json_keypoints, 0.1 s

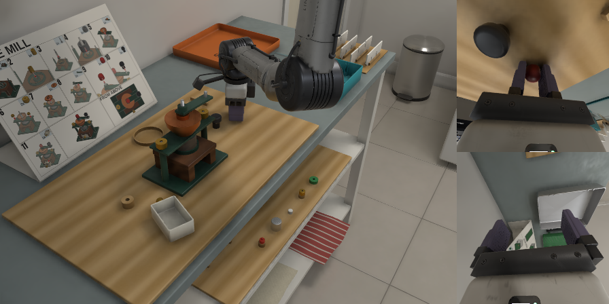R 583 -214 1225, 0 0 -100, 0 100 0, 94. L -58 -5 878, 0 0 -100, -89 -45 -1, 25. Base. Camera 829 525 1526, -68 -42 -60, -53 85 0
{"right": {"points": [583.2, -213.5, 1345.5, 583.2, -270.6, 1225.5, 583.3, -156.6, 1225.5]}, "left": {"points": [-58.5, -5.3, 997.6, -78.0, -15.1, 877.5, -38.0, 5.4, 877.7]}, "base": [0.0, 0.0, 0.000]}

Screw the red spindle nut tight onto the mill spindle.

{"left": {"points": [-58.4, -5.3, 1005.6, -73.1, -12.6, 885.5, -42.8, 2.9, 885.7]}, "base": [0.1, 0.0, 0.000]}
